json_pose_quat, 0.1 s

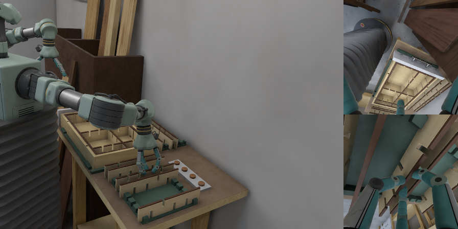R 195 -597 63, -12 -23 -97, -49 -84 26, 22, tips 0 1 142, 21 18 148, -21 18 147. L 423 169 265, 0 0 -100, 89 45 0, 142, tips 0 109 127, 95 -55 129, -95 -55 129. Base. Camera -713 -1085 715, 85 38 -37, 44 -89 11
{"right": {"position": [0.195, -0.597, 0.063], "rotation": [0.126, 0.958, -0.257, -0.027], "gripper": 0.022, "thumb": [0.000, 0.001, 0.142], "index": [0.021, 0.018, 0.148], "middle": [-0.021, 0.018, 0.147]}, "left": {"position": [0.423, 0.169, 0.265], "rotation": [0.001, 0.526, 0.851, -0.002], "gripper": 0.142, "thumb": [0.000, 0.109, 0.127], "index": [0.095, -0.055, 0.129], "middle": [-0.095, -0.055, 0.129]}, "base": [0.000, 0.000, 0.000]}

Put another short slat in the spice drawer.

{"right": {"position": [0.195, -0.597, 0.070], "gripper": 0.019, "thumb": [0.000, 0.020, 0.127], "index": [0.016, 0.000, 0.143], "middle": [-0.017, 0.000, 0.142]}, "left": {"position": [0.423, 0.170, 0.265], "index": [0.096, -0.055, 0.128], "middle": [-0.096, -0.055, 0.128]}}
